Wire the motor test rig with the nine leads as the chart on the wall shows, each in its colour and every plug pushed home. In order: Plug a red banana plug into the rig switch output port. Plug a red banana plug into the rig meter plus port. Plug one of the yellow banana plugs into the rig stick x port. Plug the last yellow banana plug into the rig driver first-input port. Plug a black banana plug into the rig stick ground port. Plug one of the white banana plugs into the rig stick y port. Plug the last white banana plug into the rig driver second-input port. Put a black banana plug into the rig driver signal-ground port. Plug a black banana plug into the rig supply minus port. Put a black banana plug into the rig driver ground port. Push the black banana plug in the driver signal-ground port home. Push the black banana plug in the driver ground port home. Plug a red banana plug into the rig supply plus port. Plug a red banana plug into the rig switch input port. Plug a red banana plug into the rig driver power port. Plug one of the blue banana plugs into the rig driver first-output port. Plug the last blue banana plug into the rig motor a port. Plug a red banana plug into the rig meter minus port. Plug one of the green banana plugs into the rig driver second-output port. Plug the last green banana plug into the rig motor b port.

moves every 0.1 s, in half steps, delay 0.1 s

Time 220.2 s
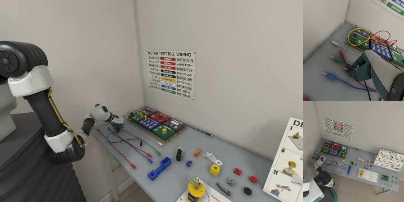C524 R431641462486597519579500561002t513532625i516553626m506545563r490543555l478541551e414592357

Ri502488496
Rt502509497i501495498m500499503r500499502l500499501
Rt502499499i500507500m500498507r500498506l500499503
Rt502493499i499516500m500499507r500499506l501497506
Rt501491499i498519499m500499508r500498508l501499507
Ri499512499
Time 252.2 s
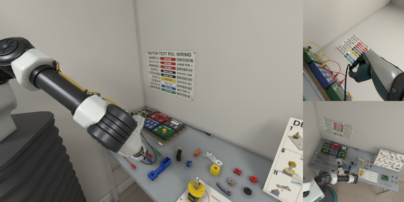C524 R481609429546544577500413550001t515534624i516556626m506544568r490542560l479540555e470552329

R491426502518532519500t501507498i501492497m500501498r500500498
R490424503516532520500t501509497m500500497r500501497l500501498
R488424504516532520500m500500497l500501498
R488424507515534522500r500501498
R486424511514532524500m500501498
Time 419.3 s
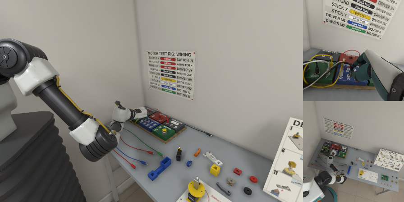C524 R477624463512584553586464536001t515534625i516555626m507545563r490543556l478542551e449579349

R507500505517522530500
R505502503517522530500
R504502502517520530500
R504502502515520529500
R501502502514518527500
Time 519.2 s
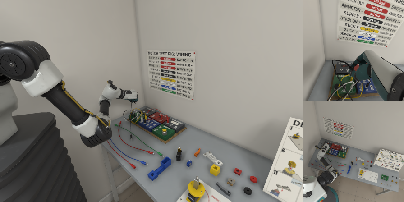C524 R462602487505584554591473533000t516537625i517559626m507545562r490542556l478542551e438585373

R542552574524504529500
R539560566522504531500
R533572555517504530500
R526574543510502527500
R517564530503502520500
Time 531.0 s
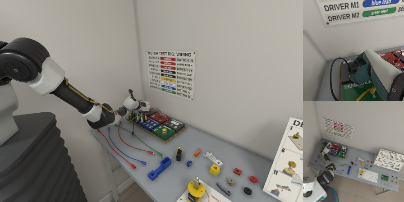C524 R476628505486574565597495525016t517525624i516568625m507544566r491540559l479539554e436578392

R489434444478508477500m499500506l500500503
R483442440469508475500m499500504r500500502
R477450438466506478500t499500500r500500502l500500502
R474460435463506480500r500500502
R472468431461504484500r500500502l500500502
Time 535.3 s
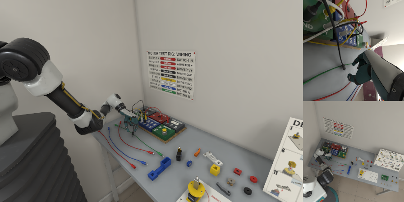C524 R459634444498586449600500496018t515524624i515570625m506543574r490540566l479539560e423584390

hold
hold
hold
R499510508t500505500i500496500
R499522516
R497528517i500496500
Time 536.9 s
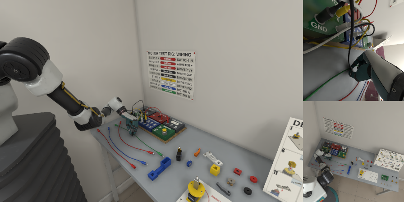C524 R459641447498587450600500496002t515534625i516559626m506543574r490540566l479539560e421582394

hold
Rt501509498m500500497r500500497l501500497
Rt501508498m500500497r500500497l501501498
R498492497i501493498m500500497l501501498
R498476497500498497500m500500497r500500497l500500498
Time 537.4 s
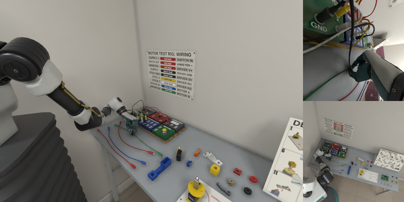C524 R459641447498587450600500496000t515535624i516558625m506544570r490540562l479540556e421582394

R498456497502496493500m500500497l500500498
R496442498513490488500m500500497r500501497l500500498
R495440496523486483500
R497440492531490485500m500500497l500501498
R502440493538496487500
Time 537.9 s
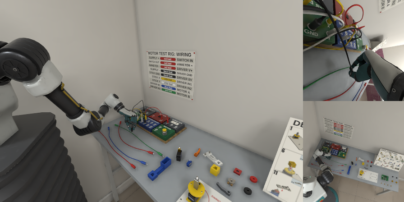C524 R459632447507590457600493501001t515535624i516558625m506544566r490540558l479540553e421585387

R512440496540500490500m500501498r499501499
R520444500540502490500
R529448506540502493500
R536454508540502493500m500500499r500502499l500501499
R544462512540502493500
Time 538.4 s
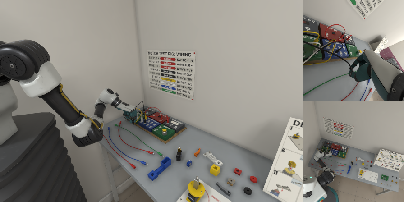C524 R463619448516598488599484498001t515535624i516558625m506545564r490541557l478541552e428588374

R548468514541502492500
R549472516540500493500
R552474517541500495500
R554478520542498496500
R557484523542498496500
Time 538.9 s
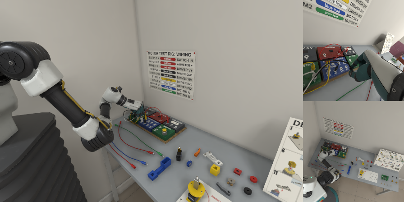C524 R475612453521595521598481492001t515535624i516558625m506545563r490543556l478542551e442585365

R553498525540498500500
R547514530541496505500
R532534531538494512500
R519548529536492516500
R505556531533492518500
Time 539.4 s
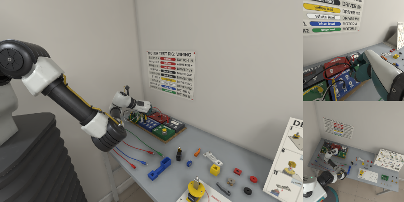C524 R487613461518583553598486488001t515535624i516558625m506545563r490543556l478542551e455578358

R496556532526494518500
R488546534516494515500
R484532529507496510500
R486514518i501492497
hold
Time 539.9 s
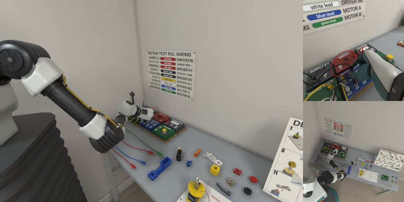C524 R486625469504573568600501492001t515535624i516558625m506545563r490543556l478542551e452580359

hold
hold
hold
hold
R498498501
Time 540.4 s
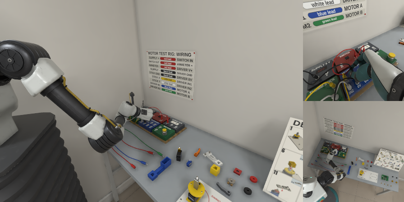C524 R485625470504573568600502492001t515535624i516557625m506545563r490543556l478542551e451581360

hold
hold
R500504500505500504500
R500512500510500507500
R499514498
R497508500
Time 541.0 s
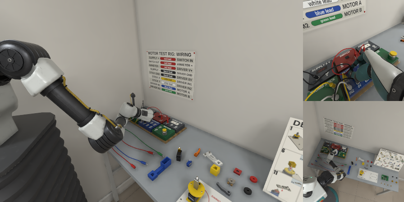C524 R486627470502571571600505492001t516535624i516557625m506545563r490543556l478542551e451580359

R497506500
R498506501
R498508501
R498508501
hold
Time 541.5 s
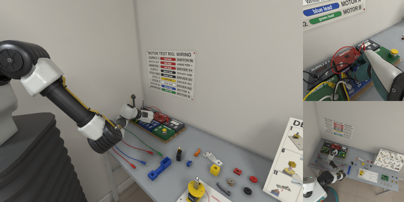C524 R486629470501570571600506493001t517535624i516557625m506545563r490543556l478542551e451581359

hold
hold
hold
hold
hold
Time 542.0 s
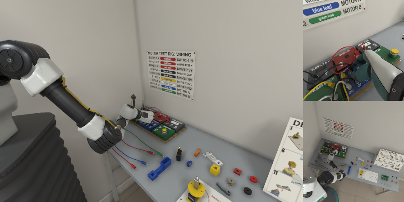C524 R486629470501570571600506493001t517535624i516557625m506545563r490543556l478542551e451581359

hold
R496504501t499510497i501491497
R494506499t500515495i503486495
R494508499
R497510500t500515495
R498512501i501485495
R498512501
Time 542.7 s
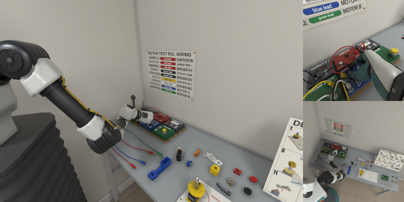C524 R485630470501570571600506493000t518536624i518557625m506545563r490543556l478542551e450581359

R497514500
R497514500
Rt499516495i503485494
hold
hold
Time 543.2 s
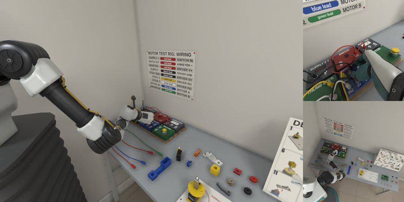C524 R486631470501570571600506493000t518536624i516557625m506545563r490543556l478542551e450581360

R496510501t499524490i503477490
Rt500529487i504472486
R494512499
R496516498i504471485
R496518498
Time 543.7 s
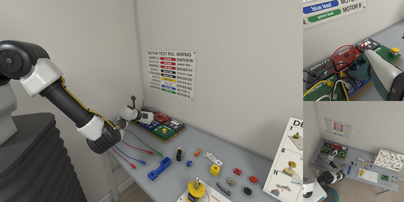C524 R486631470501570571600506493000t519537624i517557625m506545563r490543556l478542551e450581360

R496522498
R496524498
R496526498
hold
hold
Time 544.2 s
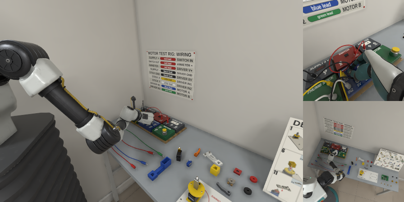C524 R486632470501570572600505493000t521537624i517556625m506545563r490543556l478542551e449582360

hold
Rt497526489i504474488m500500501r500500501l500500501
R494520499497504502500t496513494i502487494m500499505r500498503l501498504
Rt494498499i499502499m500499510r500499505l501498506
R496516498t493493500i498507500m500500506r500499505l501498506
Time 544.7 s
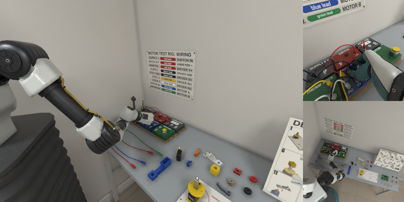C524 R486632470501570572600506493000t522537624i517557625m506544564r490542557l478541552e449582360

R498500497496500498500t491492501i498507501m500500503l500499504
R501484492496498495500t490491501i499506501m500500502r500500502l500499503
R508466484495498494500t489492500i500502500m500500502r500500502l500500502
R510456470495496494500t491493500m500500502r500500502
R504458458495494494500m500500502r500500502
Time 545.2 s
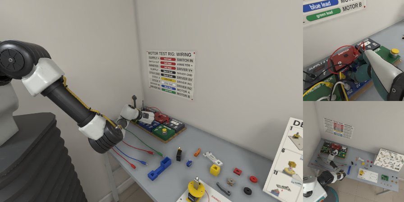C524 R487630469500572569600506493009t515530625i515564626m506544572r490541563l478539559e452580358

R492472452496494495500t497497500
R476488453496494495500t503502500r500499501
R464502462495494496500t505504500r500499501
R457516479495494496500
R459522495495496496500
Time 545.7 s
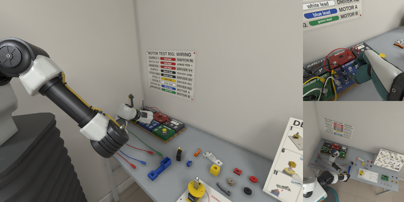C524 R484625458500575567600502498011t513527624i515564625m506544574r490540565l478539559e459575348

R471516504
R487506502499498498500
hold
hold
hold
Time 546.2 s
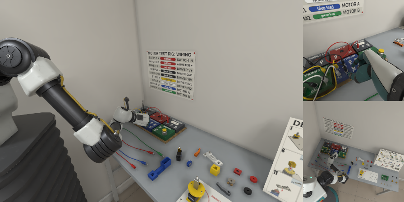C524 R479628457500576565600500500009t515529624i515564625m506544574r490540566l478539559e453579347

hold
R497496502
hold
hold
hold
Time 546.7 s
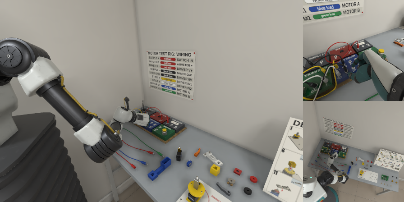C524 R479628457500576565600500500009t515529624i515564625m506544574r490540566l478539559e453579347

R500504517t500499500i499501500
R501510532
R500510537i500501500
R497508530
R499502518502498499500
hold
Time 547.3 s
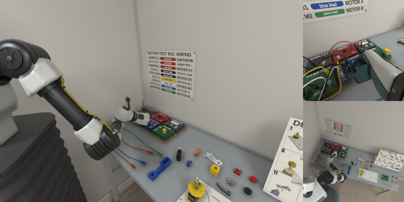C524 R479630463500576565600500500011t515529624i515565625m506544574r490540566l478539559e450581353

hold
hold
hold
hold
R497498500500502500500t500505500i500496500
hold
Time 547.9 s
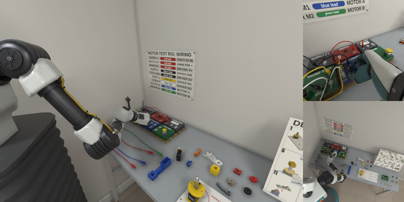C524 R479631464500575566600500501010t515529624i515564625m506544574r490540566l478539559e449582353

Rt500505500i500496500
R498498501t500505500i500495500
Rt500501500
Rt500499500i500495500
Ri501495500
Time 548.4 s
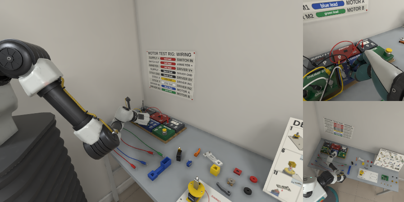C524 R479631464500575566600500500003t515534625i516558626m506544574r490540566l478539559e449582353

Rt501508498i501494498
R497498500t502521493i503485493m500500497r500500498l501500498
Rt504531487i505476487r500500497
R496502498t504532485i506473485m500500497l501500497
R499504498t504530486m500500497r500500497
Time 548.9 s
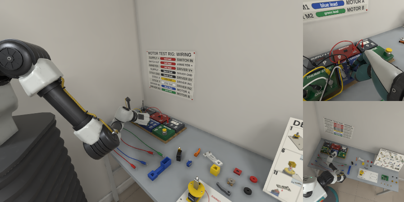C524 R479631464500575566600500500000t515536624i516556625m506544572r490540563l479539558e449582353

R499510498m500500497r500500497l501500498
R500514497498500501500m500500497l500500498
R498520497m500500497r500500497l500500498
R500522497
R499524498t502529487m500500497r500501497l500501498
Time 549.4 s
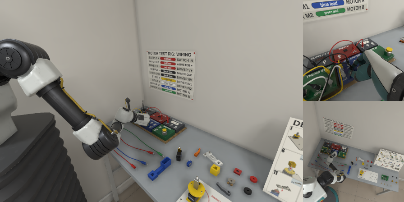C524 R479632464500575566600500501000t517537624i516556625m507544567r490540560l479539554e449582354

R499524498
Rt501529487m500500497l500501498
hold
Rt501529486m500501498r499501499l500501499
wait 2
R499506498t500515494i502485494
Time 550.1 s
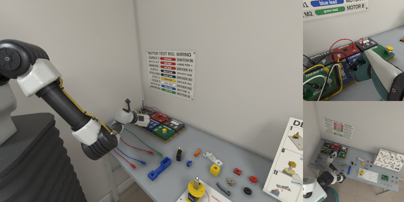C524 R479633464499575566600500501000t518537624i516556625m507545563r490542557l478541551e448582354

R497498500t500500501i500499500m500499500r501500500
R498496501t500498500i500502500
R497496500t500496500i499504500
R497484490t499495499i499506500m500500502r500499502l500499502
R500468480497500500500t498495500i499506500m500497504r500497503l500498504
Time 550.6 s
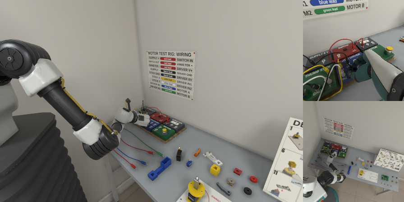C524 R479632463499576565600501501006t517532624i516561625m507544563r491541557l478541552e449582353

R511456477494500499500t498497500m500499507r499499506l500499503
R521454485493502500500m500500504l501498503
R533458498493502500500m500500503r500500503l501498503
R538468512493502500500m500500502r500500502l501499503
R534484530492500499500r500500502
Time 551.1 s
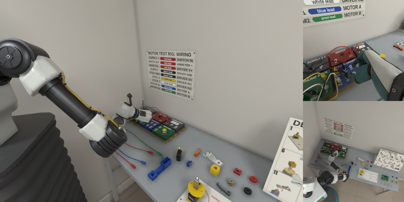C524 R484624460500579562600501500010t515529624i515565625m507543570r490540563l479538557e457577350

R522500541492500499500m499500502r500500502
R504516542493502500500m499500502r500500502l500500501
R490524537494502499500m500500502
R481526529494500499500m500501502l500501501
R484520519
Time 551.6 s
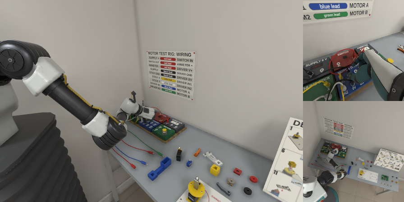C524 R487627469500582557600500499010t515529624i515565625m506542572r490540566l479538559e455578360

R490510510497500500500
Rm500501501
Rt499500501
hold
hold
Rt500499500
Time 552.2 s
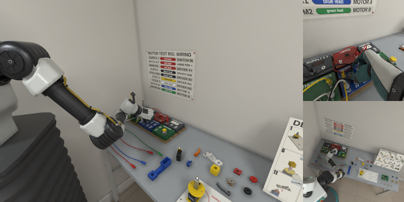C524 R486629470500583556600500499010t515529625i515565625m506544574r490540566l479539559e451580364

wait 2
Rt500506500i500497501
hold
Ri501495500
Rt500505500i501493500
Rt500500499i501493500
Ri500496500
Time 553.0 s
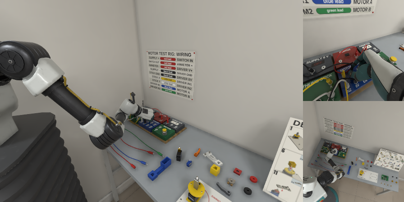C524 R485629470500583556600500499002t515535625i516560626m506544574r490540566l479539559e450581364

Rt501514496i502487495m500500499r500501499l500500499
Rt502526491i504477490m500500497r500500497l500500497
Rt504534485i506470484
Rm500500497r500500497l501501497
Rm500500497r500500497l501501498
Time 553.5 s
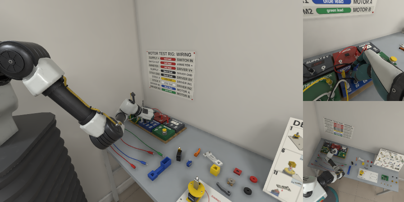C524 R485629470500583556600500499000t515537624i517557626m506544572r490540564l478539557e450581364

Rm500500497r500500497l501501498
Rm500500497r500500497l500500498
hold
Rm500500497r500501497l500500498
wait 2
Rm500500497r500501499l500501499
R499498498
R499502498
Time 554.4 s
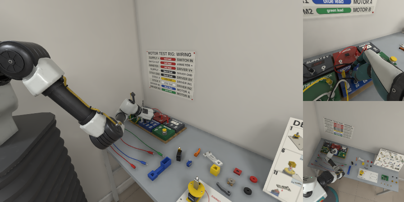C524 R485629470500583556600500499000t515537624i516557626m507544565r490541557l479541552e450581364

R498508497m500501499r499501499l500501499
R498512497
R498518497
R499520498
R499522498
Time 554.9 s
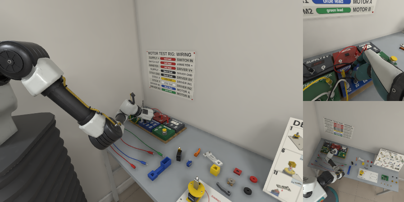C524 R485630470501583556600500499000t516537624i516557626m507545563r490542556l478542551e450581364

R498526497
R498526497
hold
R499518498
hold
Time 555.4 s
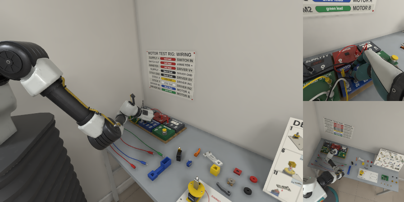C524 R485631470501582557600500499000t516537624i516557626m507545563r490542556l478542551e449581364

hold
R499512498t502528487i505473486m500500501r500501500l501499501
R497506500t500514494i502486493m500498503r500499502l501498503
R497502500t499497499i499502499m500498506r500499505l501498506
R497500500t499491500i499508500m500499510r500498509l501498507
R497498500t499490501i499509501l500499505
R496494498t499491501
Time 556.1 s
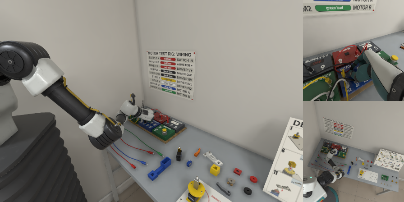C524 R486631470500583556600500499002t516534624i516560625m507543569r490541562l479540557e450581364

R494484499t500492501i500503500l500500501
R496474498i500500499
R498462497
R498456491t499496500
R505448479
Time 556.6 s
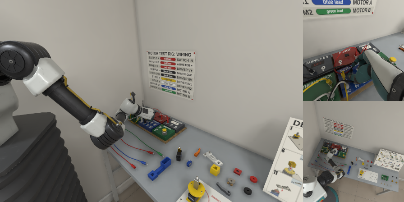C524 R486626470500583556600500499014t515525625i515565625m507544574r490540566l479539559e453579363

R510440466i500500501
R510436443t500503500
R507440425
R502454422500500500500t501504500
R497470428t500502500
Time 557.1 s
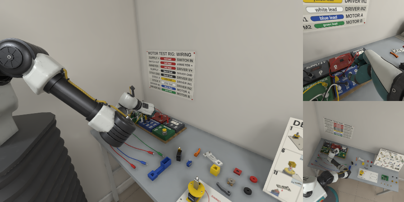C524 R488614460501583556600500499014t515526625i515566626m507544574r490540566l479539559e468568353

R495480436
R494488455
hold
R496498498
hold
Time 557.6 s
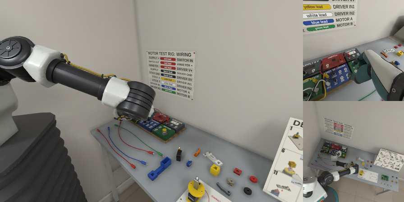C524 R487610446500583556600500499012t515528625i515565626m507544574r490540566l479539559e484543348

hold
R497490485497502490500t500496500i500504500
R496484468494504482500
R494490458486498478500t500497500
R495500459478488477500
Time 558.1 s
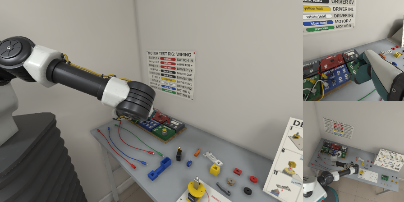C524 R487609443506584554600495498016t515525625i515568626m507544574r490540566l479539559e484543347

R495508466472482479500
R496510471470480480500
R495512474471480481500
R495512474470478482500
R495512474470478482500
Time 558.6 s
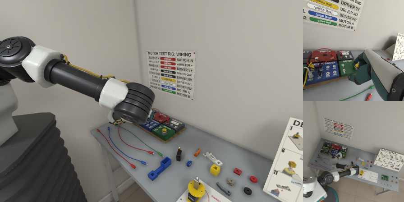C524 R487611434515592537597478514017t515524625i515569626m507544574r490540566l479539559e484543343

R495512474470478482500
R494514472471478484500
R494514472471478484500
R495514474469478485500
R495516474469478485500
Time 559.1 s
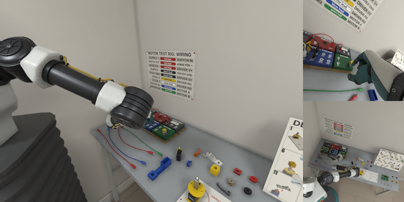C524 R486614426523596517588472538017t515524625i515569626m507544574r490540566l479539559e482545340

R495514474471476487500
R494514472471476487500
R494514472471476487500
R494516472471478487500
R494516472469476488500
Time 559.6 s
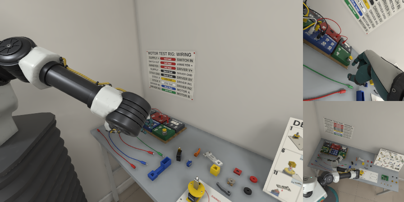C524 R486618418533594498575475561017t515524625i515569626m507544574r490540566l479539559e480547335

R494518472469476488500
R494518472469476488500
R494520472470476490500
R494522468468476491500
R496528464470478492500
